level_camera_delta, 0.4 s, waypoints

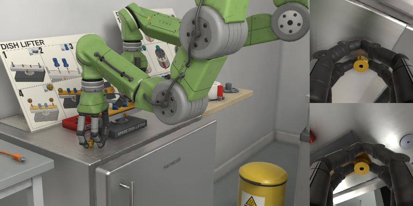R -70 331 1281, 0 100 0, 91 0 42, 0, tips 18 -4 145, 18 6 145, -18 18 146, -18 -17 146. L -163 405 1051, 0 100 0, -30 1 -95, 0, tips 18 4 145, 18 -6 146, -18 -17 146, -18 17 146. Base. Camera 422, 0 27 96, 100 -1 0

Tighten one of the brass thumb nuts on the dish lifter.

R511501501500572500500t500515492i500477487m500474488r500525489 L500500500t500485492i500523487m500525489r500475489 B500500500
